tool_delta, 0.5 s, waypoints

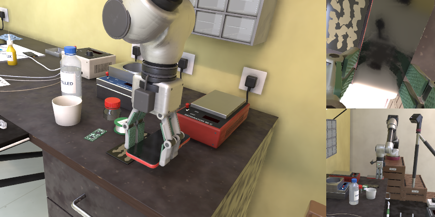R 8 286 447, 0 100 -1, 84 -1 -55, 73. Camera 355, 5 41 91, 99 -11 0

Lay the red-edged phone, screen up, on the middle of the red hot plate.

R591503448501501501484
